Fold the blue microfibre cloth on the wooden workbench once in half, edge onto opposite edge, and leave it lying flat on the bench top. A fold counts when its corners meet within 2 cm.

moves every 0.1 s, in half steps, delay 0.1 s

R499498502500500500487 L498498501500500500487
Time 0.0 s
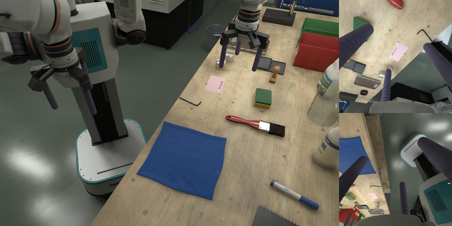C545 R435611371500600500405500467116e338556383 L562617430500600500406500467116e467533449

R511498509 L493498490
R532500517500502500474 L487498472500502500474
R559506528500504500500 L482502453500504500500
R581510538500504500487 L476510436500506500487
R590516542500506500500 L472516429500506500500e488520468
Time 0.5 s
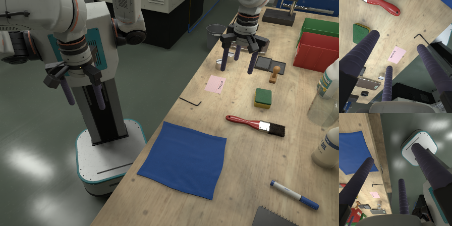C545 R445612375500600500405500469085e346556383 L559618422500600500405500469085e466534448

R591522544499506498487 L472520427500506500487
R588530542499506498500 L472524429
R586534543499506498488 L471530432498504501488
R584542541499504498500 L474536435498506499500
R581548538499504498487 L475542439498506499487e498528465
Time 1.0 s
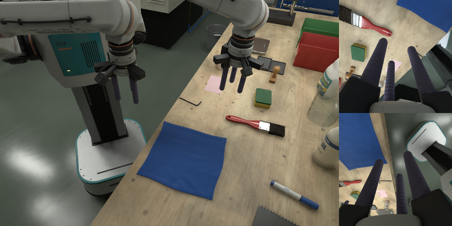C545 R470620386499600500403499474051e370559386 L552626402500600500404500474051e463539440

R578558535499506498500 L476548441500506500500
R573564532499506496500 L477554444500506500500e514520477
R566572530499506496500 L479558452498506501500e520516483
R559578528499506498500 L481562460498506501500e516524476
R547576523499504498500 L486560467
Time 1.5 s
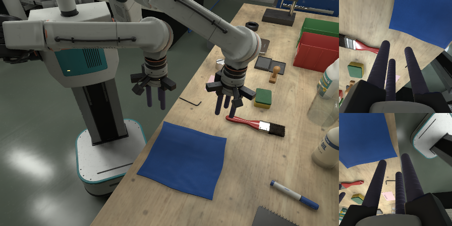C545 R491637395499600500402499479038e391569390 L546641387500600500402500479038e464545433

R532570517499504498500 L489554476499504498500
R520558511499504498500 L491544484e522510491
R511544507 L493532492498504499500e525504499
R504526505 L495516497e516506497
R499508502499500498500 L496506501500500500500e509508495
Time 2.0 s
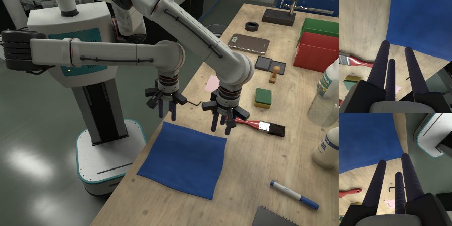C545 R499654399499600500402499482038e401579391 L544654382500600500401500483038e467549430

hold
hold
R498498501
hold
hold
R497496503 L495494504
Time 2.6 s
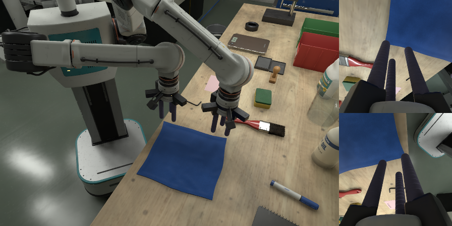C545 R499654399500600500402500482038e401580391 L544654382500600500402500482038e468549430

hold
hold
R496498501
L498498501
R496502501 L498502501
R498520501 L498522501
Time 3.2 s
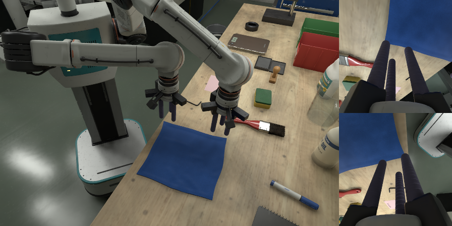C545 R499654399500600500402500482038e401580391 L544654382500600500402500482038e468549430

R499540498 L498540501
R499550498 L500550500
R498546501 L500548500
R499536502 L496536501e509522483
R497524503499500498493 L494522502500500500493e504518484
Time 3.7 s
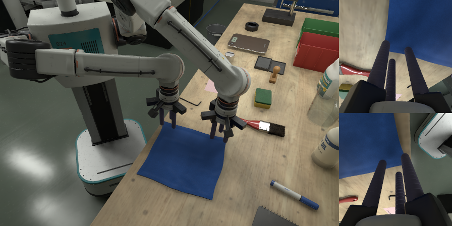C545 R499665398500600500402500482038e402585390 L545665382500600500402500482038e471553427

R496510499 L496508499
R496506499500500500490 L496506499500500500490
R497506497501500502490 L498506499500500500491
R497506497501500502490 L498506499500500500490
R495506497500500500493 L497506497
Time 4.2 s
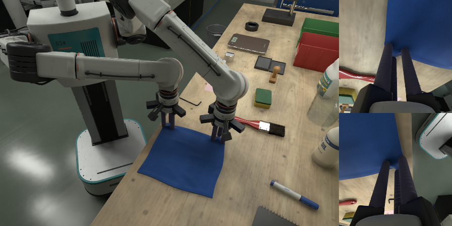C545 R499667398500600500402500482023e402587389 L544667381500600500402500482023e471554425

R495506497500500500490 L497506497500500500491
R495506497500500500492 L497506497500500500491
R496506499500500500495 L498506499500500500495
R496506499501500502495 L498506499500500500495
R496506499501500502495 L498506499500500500495
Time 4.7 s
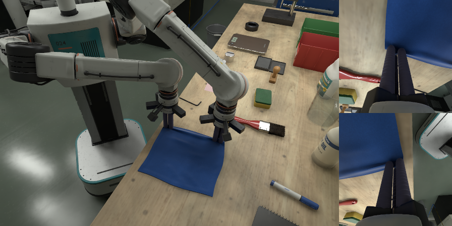C545 R499667398501600500402501482009e402587388 L544667381500600500402500483009e471554425

hold
hold
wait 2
R495488497 L497488497
R491468492 L496468493
R488448483 L493446483
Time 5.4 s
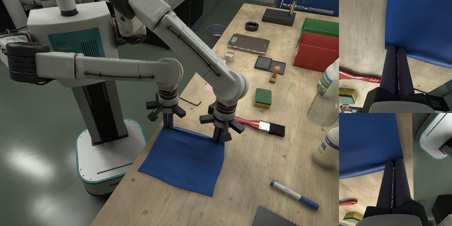C545 R499666397500600500402500482009e402586389 L544666380500600500402500483009e470554426

R484436476 L487434472
R480438462 L481438460e491502497
R480450454 L480450454
R488472466 L488470468
L497490489
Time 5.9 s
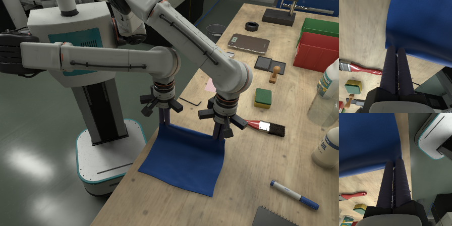C545 R495652388501600500402501482009e397579388 L540652372500600500402500483009e467552427

hold
R497498505
hold
hold
hold
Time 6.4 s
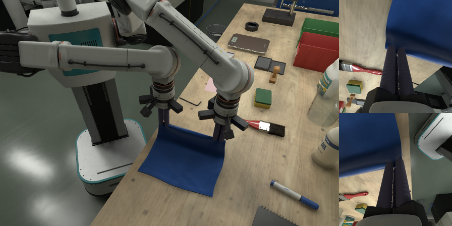C545 R495651387500600500402500482009e397579388 L540651370500600500402500483009e467552427

hold
R490488480 L489486478
R480480456 L477476453
R472482435 L470482434
R468494428 L469496424
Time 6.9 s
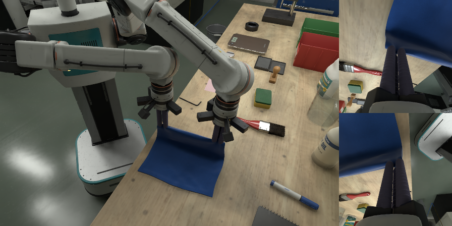C545 R493649382500600500402500482009e395578387 L538649365500600500402500483009e467553426

R472510429 L471512425
R476526436498500501500 L476524434e510550465
R480538448 L479536446
R481542460 L481544458
R486546475 L486546473
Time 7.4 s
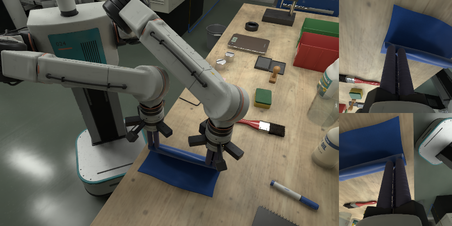C545 R487654364500600500402500483009e390582382 L531653346500600501402500483009e469563418

R492542486500500500515 L492542486498500499515
R494530495 L496526495
R496514499 L498514501
R496504501
hold
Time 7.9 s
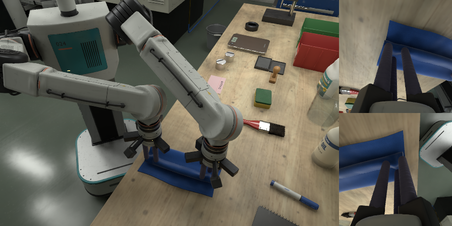C545 R485663359500600500402500483024e389587380 L530663341500600500402500483024e470569415

L496496501
L496498501
hold
hold
R491498484 L492498486
R483496465 L486496467
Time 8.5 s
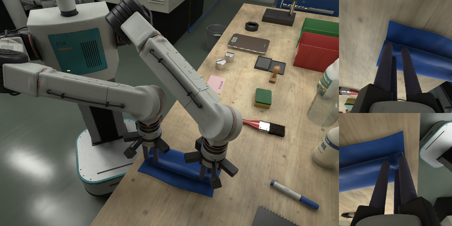C545 R485664359500600500402500482024e389587380 L530663341500600500402500482024e470569415

R480496454 L481498458
R482496455 L481494460
R484486469 L489486470
R487478483 L494478481
R486488488 L495488485
